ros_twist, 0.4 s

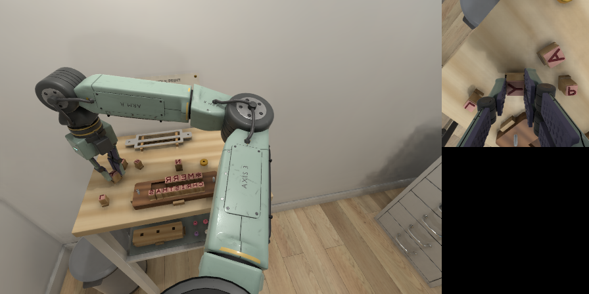R 648 216 49, 0 1 -100, 72 -69 0, 21. Base. Camera 237 -16 477, 72 -14 -68, -19 -98 0

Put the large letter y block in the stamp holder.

twist: {linear: {x: -0.009, y: -0.029, z: 0.064}, angular: {x: -0.01, y: 0.00, z: -0.13}}
gripper: {position: 0.018}
cmd_vel: {linear: {x: 0.000, y: 0.000}, angular: {z: 0.000}}
